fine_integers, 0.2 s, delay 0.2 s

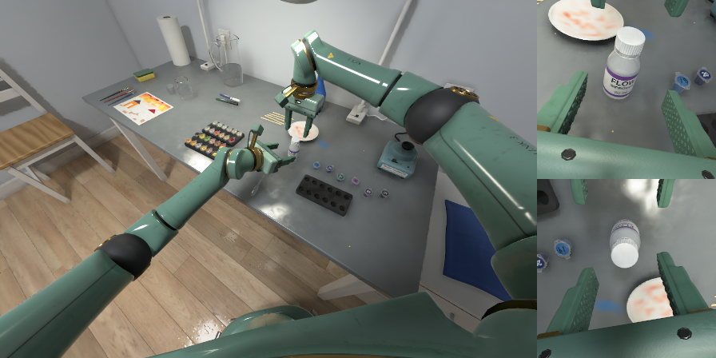R 639 -190 129, 0 1 -100, 70 71 0, 56. L 601 -139 72, 46 -79 -40, -86 -50 0, 70. Camera 188 -13 501, 58 -11 -80, -18 -98 0
63854,-19035,12895,-11850,-29024,-49,5575,60111,-13939,7170,19579,-11224,12738,7026

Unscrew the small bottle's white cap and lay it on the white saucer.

63866,-19043,12896,-19541,-24517,-74,4975,61883,-16572,4844,19309,-11088,12987,6133
